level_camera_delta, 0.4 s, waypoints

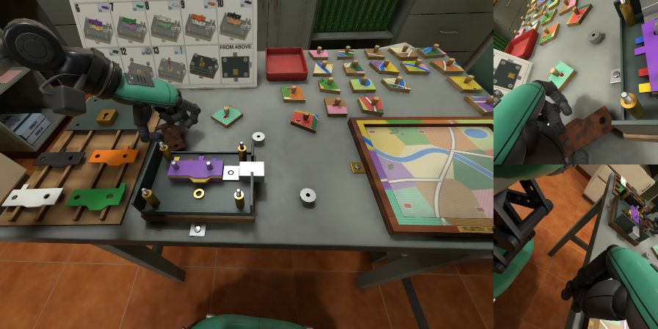R 275 256 36, 0 100 -1, -100 0 8, 0, tips 15 59 118, 24 48 125, 5 40 120, -10 42 60, -21 41 54. L -160 299 303, 1 100 1, -88 1 -47, 30, tips 16 -16 107, 16 -78 108, 6 -43 75, -10 -40 66, -21 -39 60. Base. Head 6 34. Camera 1108, -3 80 59, 100 4 0

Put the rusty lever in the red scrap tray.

R500501500501500500500t501496502i498496498m501505503r500500500l500500500 L502500498500500500499t500500500i500500500m500500499r500500500l500501499 B500500500
